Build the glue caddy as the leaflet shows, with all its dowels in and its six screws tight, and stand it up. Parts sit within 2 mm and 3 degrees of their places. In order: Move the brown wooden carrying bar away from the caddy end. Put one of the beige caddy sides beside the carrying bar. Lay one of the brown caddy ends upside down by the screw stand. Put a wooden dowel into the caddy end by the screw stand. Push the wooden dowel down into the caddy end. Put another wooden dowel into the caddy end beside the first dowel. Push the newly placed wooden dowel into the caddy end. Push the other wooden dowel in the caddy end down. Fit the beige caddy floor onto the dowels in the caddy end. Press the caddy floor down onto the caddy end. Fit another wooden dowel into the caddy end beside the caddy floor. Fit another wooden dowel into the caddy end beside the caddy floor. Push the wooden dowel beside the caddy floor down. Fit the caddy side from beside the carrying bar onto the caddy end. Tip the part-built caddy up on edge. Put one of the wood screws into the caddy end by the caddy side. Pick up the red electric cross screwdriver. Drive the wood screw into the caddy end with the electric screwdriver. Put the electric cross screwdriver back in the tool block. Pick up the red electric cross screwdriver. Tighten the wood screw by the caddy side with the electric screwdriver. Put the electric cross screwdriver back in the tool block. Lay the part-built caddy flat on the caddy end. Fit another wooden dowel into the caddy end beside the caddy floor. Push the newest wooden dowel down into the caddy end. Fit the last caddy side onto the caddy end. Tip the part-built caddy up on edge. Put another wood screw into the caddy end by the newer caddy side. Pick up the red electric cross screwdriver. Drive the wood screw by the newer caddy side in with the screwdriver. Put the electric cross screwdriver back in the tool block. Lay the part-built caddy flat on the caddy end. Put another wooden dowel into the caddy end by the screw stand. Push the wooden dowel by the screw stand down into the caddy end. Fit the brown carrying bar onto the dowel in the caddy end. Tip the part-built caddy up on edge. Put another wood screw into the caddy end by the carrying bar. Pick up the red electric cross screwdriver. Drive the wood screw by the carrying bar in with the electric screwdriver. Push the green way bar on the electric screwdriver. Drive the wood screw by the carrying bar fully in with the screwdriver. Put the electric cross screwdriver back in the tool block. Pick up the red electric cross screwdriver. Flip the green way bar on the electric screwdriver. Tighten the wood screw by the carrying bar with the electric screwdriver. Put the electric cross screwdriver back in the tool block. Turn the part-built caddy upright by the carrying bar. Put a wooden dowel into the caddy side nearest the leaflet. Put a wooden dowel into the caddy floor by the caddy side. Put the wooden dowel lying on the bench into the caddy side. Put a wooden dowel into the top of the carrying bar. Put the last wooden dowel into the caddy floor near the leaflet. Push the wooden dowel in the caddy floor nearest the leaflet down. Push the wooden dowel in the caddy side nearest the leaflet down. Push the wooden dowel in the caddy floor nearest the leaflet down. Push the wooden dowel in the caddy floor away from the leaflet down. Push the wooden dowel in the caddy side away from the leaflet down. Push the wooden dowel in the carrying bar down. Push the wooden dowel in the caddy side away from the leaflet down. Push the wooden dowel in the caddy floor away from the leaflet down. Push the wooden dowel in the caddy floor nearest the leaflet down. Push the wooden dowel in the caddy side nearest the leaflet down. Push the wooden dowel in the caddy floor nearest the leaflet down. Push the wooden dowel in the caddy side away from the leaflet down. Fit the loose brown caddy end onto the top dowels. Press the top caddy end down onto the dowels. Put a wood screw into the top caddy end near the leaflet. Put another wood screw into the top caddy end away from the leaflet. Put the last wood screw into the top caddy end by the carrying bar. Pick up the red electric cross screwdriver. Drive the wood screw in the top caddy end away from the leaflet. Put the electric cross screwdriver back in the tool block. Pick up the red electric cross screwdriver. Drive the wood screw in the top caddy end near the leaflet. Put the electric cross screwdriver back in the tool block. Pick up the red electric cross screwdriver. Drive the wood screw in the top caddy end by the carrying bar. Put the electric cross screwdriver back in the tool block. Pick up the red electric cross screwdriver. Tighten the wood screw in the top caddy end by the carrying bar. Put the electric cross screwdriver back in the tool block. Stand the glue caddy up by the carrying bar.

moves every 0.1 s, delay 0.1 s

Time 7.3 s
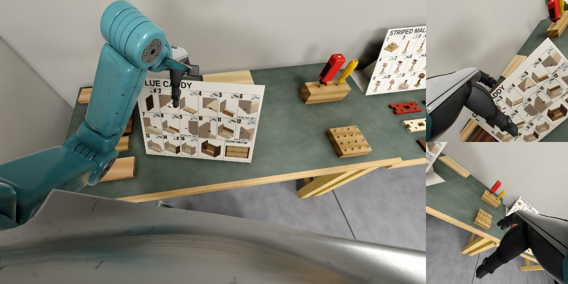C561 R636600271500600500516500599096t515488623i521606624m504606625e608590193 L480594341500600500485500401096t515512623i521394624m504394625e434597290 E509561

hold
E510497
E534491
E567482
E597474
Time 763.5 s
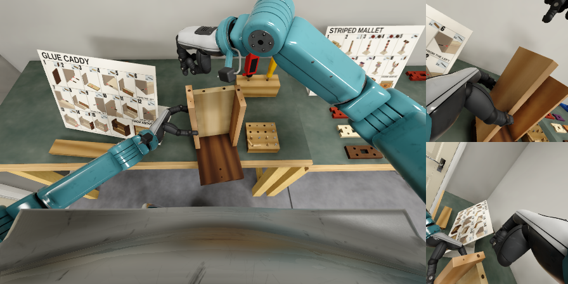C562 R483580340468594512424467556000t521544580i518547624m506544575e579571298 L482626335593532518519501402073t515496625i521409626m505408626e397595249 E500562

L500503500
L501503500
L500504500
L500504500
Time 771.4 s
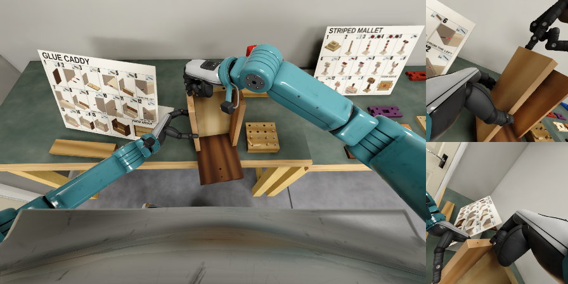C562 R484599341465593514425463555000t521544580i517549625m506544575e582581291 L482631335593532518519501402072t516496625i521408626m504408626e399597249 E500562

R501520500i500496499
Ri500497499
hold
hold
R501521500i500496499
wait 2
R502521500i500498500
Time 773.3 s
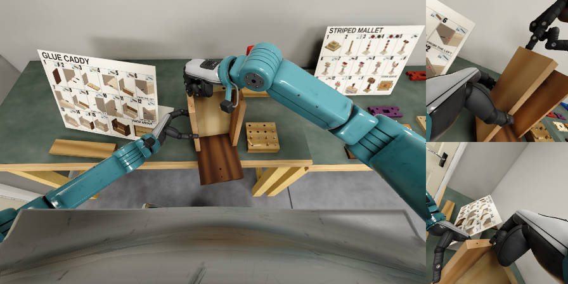C562 R484599341467593513424465556000t521544580i518548624m506544575e581580291 L482631335593532518519501402073t515496625i521409626m504408626e399597248 E500562

R499497500 L499500501
R499492501i500495498 L499500500
R499488501i500500501 L500499500
R499486501i500502501
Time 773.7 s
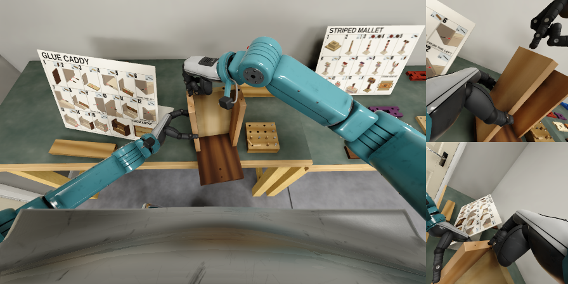C562 R484596341468594512424467556000t521544580i518543623m506544575e581579292 L482631335593532518519500402073t515496625i521409626m504408626e399597248 E500562

R499485500i499504502
R499488500i500502501 L499499500
Ri499502501
R500499500
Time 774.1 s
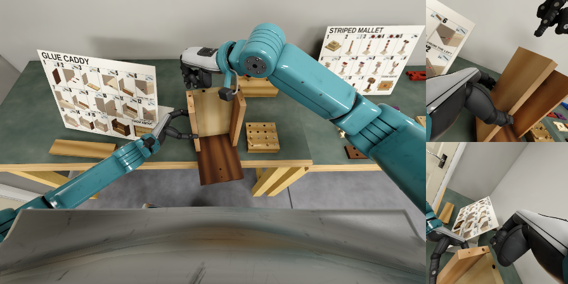C562 R483591341468594512424467556000t521544580i517547624m506544575e580576294 L482631335593532518519500402073t515496625i521409626m504408626e399597248 E500562

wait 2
Lt501474498i500518500m501510500
Lt501500500i500501500m500501500
Lt500501500i500499500m500499500
L500500500t500501500i500498500m500498500
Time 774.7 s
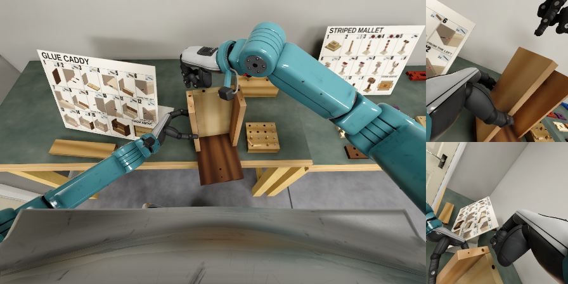C563 R483592338468594512425467557000t521544580i517548624m506544575e579577290 L481632332593532516517500402076t515498625i521408625m504407626e397598247 E500562

Lt500501500i500498500m500498500
Lt500501500i500498500m500497500
Lt500509500i500492500m500492500
Lt501512499i500489499m500489500
Lt501510498m500491499
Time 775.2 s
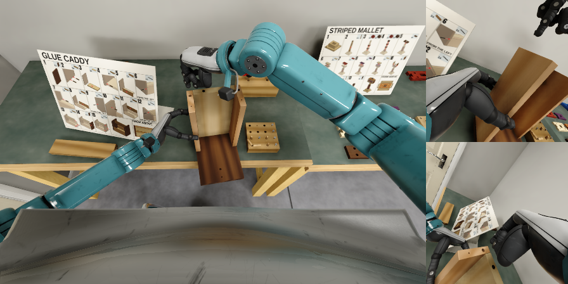C562 R483591341468594512424467556000t521544580i517548624m506544575e580576294 L482631335593532518519501402090t514505624i521400626m504400626e399597248 E500562

hold
hold
hold
hold
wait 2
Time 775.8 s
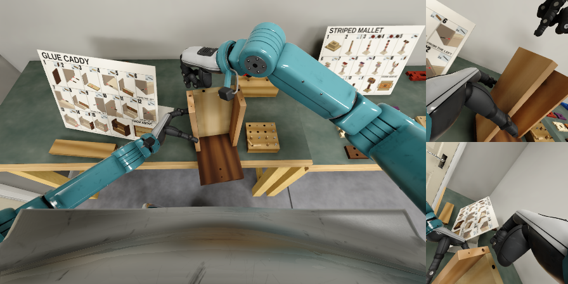C562 R483591341468594512424467556000t521544580i517548624m506544575e580577294 L482631335593532518519500402096t515512623i521395624m504393625e399597248 E500562

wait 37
R506498501501500499500 L493498499
R514496501503499497500 L486496497
R524494502504498496500 L481494494
R531492503505497495500 L479493491501500500500t500498501i500501500m500502500
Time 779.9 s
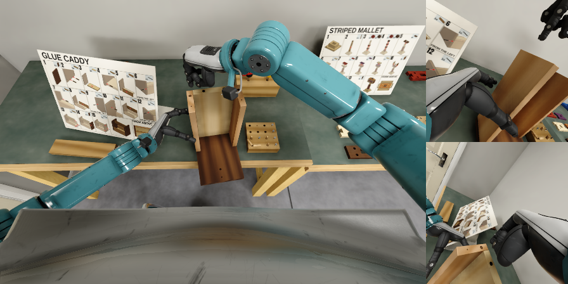C563 R487591339470594515424467556000t521544580i517548624m506544575e583575289 L477631332593532516517501401096t515512623i521395624m504393625e393595246 E500562

R534491503506496494500e528484497 L480495488505500501500
R534491502506496493500 L483496486511500503500t500497501i500502500m500503500
R533494502506497493500 L487498483514500504500
R532497502506497494500 L490499481515500504500t500497501i500498499m500503500
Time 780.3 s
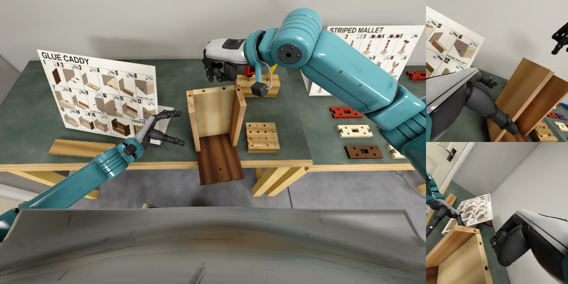C563 R500587340477595521419470550000t521544580i517548624m506544575e592570288 L470629327592533519517509402096t515510624i521400626m504395625e390595238 E500562

R532500502506496494500 L492500480515500504500t500495501i500497499m500502500e519511463
R532502503507496493500 L494501479515499504500t500485503i500504501m500505501e522510464
R532505503507496492500 L494502478515499504500t500498500i501499499m500504500e521508467
R531508502507496492500 L494501478516500504500t500500499i501497499m500505500
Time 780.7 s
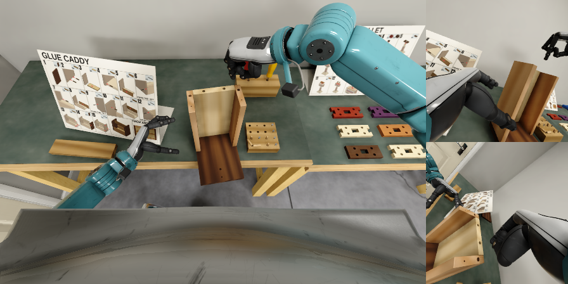C562 R517586344486594530412474540000t521544580i517548624m506544575e606565286 L466628320589533530518534408083t515500626i521405627m504400626e402599221 E500562

R531510502508496492500 L496501478516500504500
R532511501508496492500 L498501479515499504500t500499499m500503500
R531513502508496492500 L500502481515499505500i500496498
R528515503507496492500 L502503482516500505500t500497500i500499498m500503500
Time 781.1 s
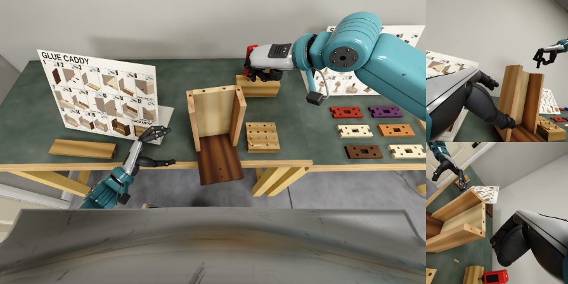C563 R530591342495591541408480533000t521544580i517548624m506544575e613563273 L463629309588532536514556418082t515501624i521405627m504404625e407601210 E500562

R526517504507496492500 L505504483516500504500t500489501i500499500m500504500
R525518504508496492500 L508505484515500504500t500498500i500494498m500502500
R525520503507496493500 L510505485515500504500t499500500i500499499m500502500
R523521504506497495500 L510506485515500504500t500501499i500506499m500503500
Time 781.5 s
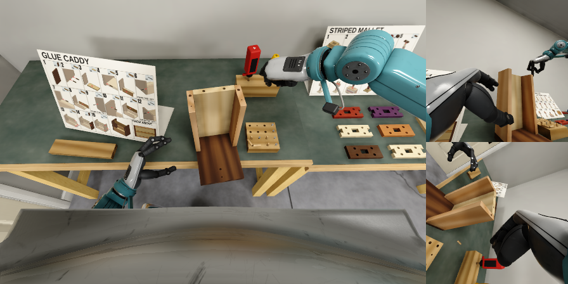C563 R542599344503586551404488526000t521544580i517548624m506544575e618562267 L466630302585528544510574434076t515496625i521401626m504408625e416603206 E500562

R521524505505498495500 L508506485515500505500
R520526506505497495500 L508506485515500505500t500497500i500503498m500504500
R518528506505497495500 L508507485515500504500i500499499m500501500
R516529506505498495500 L509507485515500504500t500486500i500503501m500505500e504503507
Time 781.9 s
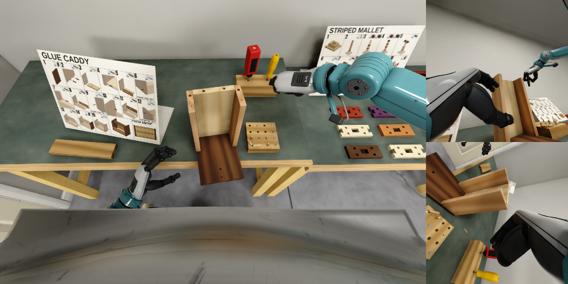C562 R551608350506582558402494519000t521544580i517548624m506544575e621562268 L470632297583523552506588453070t515495624i521408626m504411625e424604207 E500562

R513526505504498495500 L509507486515500505500t500498500i500502500m500502500e498502509
R510520504504498496500 L508507486515500505500t500499500i500503500m500503500e498503510
R507514502503499497500 L508506486516501505500i500501499m500502500
R506509502 L508504486515501504500t500500499i500503500m500503500
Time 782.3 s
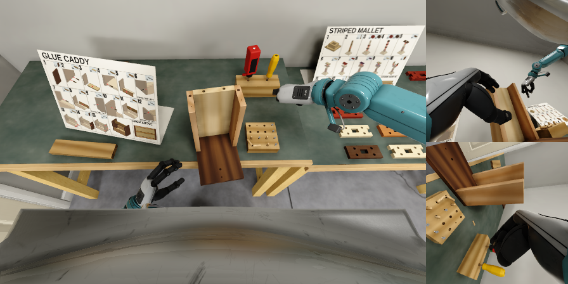C562 R557618352509577563401499516000t521544580i517548624m506544575e621564266 L474635291581516557499597474063t515490625i521411626m504414625e424605211 E500562

R503505501 L507504487512500504500t500499500i500504500e501502506
R501502500500499500500 L506504490510500503500i500504500e496501506
L504503493507500502500i500504500e496502505
L502502496504500501500t500495500i500501500m500502500e499501503
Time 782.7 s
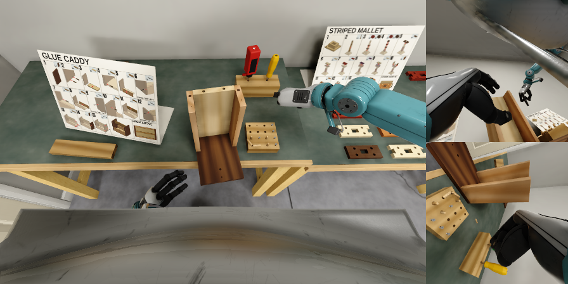C562 R558620352509577563401500515000t521544580i517548624m506544575e621565266 L477637286580509559494600492059t515490624i521415626m504417625e424606213 E500562

L501501498502500501500t500499500i500501500m500501500
Lt500501500i500501500
Lm500499500
hold
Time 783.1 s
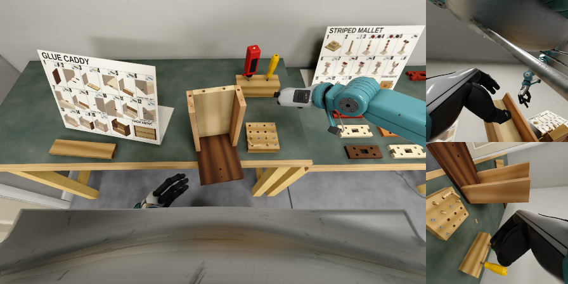C562 R558620352509577563401500515000t521544580i517548624m506544575e621564266 L477637285580509559493600495056t515488625i521417626m504418625e424606214 E500562

hold
R499504500e500504500 L500505500e497504502
R499511500e500513500 L500512500e494511504
R499519500e500521500 L500519500e493517504
R500525500e500525500 L500525500e495521506
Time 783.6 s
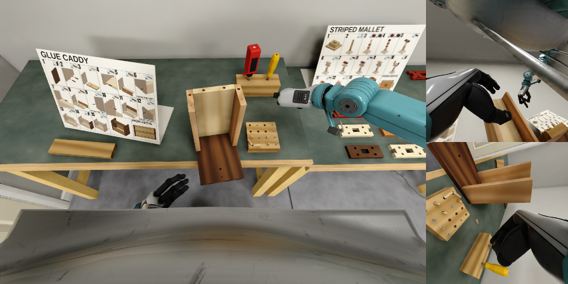C563 R557623348510577563401500517000t521544580i517548624m506544575e619569262 L476640283581509558493600495057t515489625i521417626m504417625e420609214 E500562

R501527500e500526500 L501528500e496522508
R500524500e500524500 L500524500e496521505
R500522500e501523501 L500521500e496520503
R500520500e501522501 L500520500e496519502
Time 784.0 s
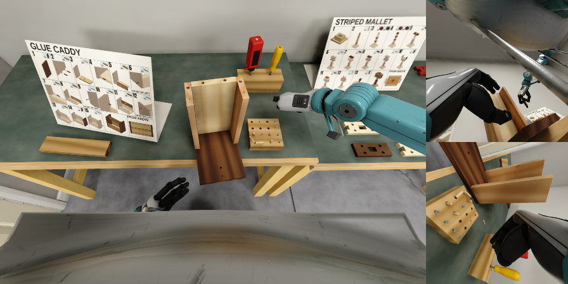C562 R558625349510577563401499516000t521544580i517548624m506544575e621570263 L477641283581509559493600495057t515489625i521417626m504417625e420609215 E500562

R500520500e501522501 L500520500e496519502
R500520500e501522501 L500520500e496519502
R501520500e501522501 L500520500e495519503
R501517500e502520501 L500517500e494518502
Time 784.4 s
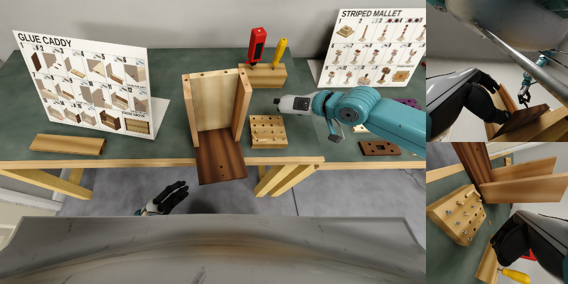C562 R561622345509577563401499515000t521544580i517548624m506544575e625567260 L481639279580509559493600494057t515489625i521417626m504417625e423605212 E500562

R500510500e503516501 L500511500e492514499
L500504500
hold
hold
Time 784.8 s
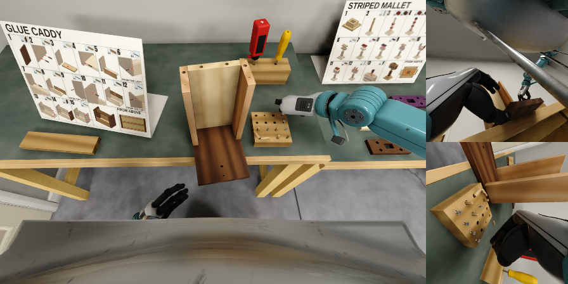C562 R562615343509577563401500515000t521544580i517548624m506544575e626562258 L481632277580509559493600494057t515489625i521417626m504417625e421600210 E500562

hold
R500501500
L501500501t500499500i500501500m500501500
L505501503
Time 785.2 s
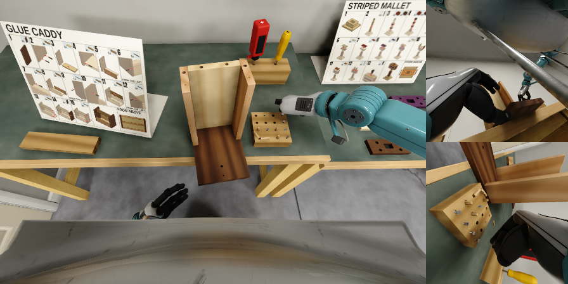C562 R562616344509577563401500515000t521544580i517548624m506544575e626562258 L481633277580509559493600494057t515489625i521417626m504417625e421600210 E500562

L509501506
L514502509t500492499i500505499m500503499
L517502511t500500499i500500499m500501500
L518502512t500492500i500505500m500504500
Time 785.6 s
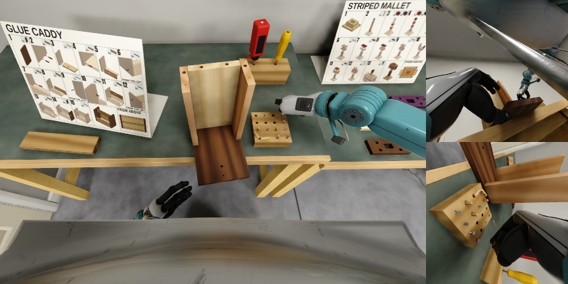C562 R562615344509577563401500515000t521544580i517548624m506544575e626562258 L486633280580509559493600495050t515485624i521420625m504419625e425601213 E500562

L518502513501499500500t500502500i500499500m500500501
L518502514
L517502514500500501500i500498500m500499500
L515503511
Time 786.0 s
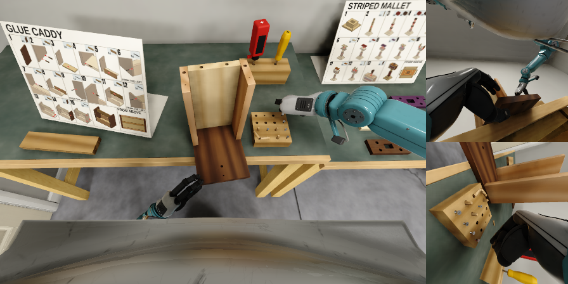C562 R562615344509577563401500515000t521544580i517548624m506544575e626562258 L494634286580508560493600495051t515486624i521420625m504420626e430604218 E500562

L511502508
L507502505
L504501503
hold
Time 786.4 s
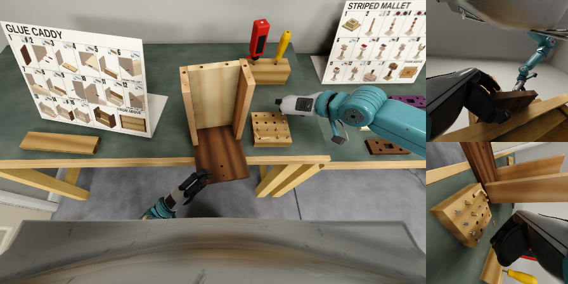C562 R562616344509577563401500515000t521544580i517548624m506544575e626562258 L498635289580509560493600495052t515487624i521419625m504420625e433605221 E500562

hold
Lt500498500i500502500m500502500
Lt500495500i500505500m500505500
Lm500505500
Lt500495500i500505500m500505500
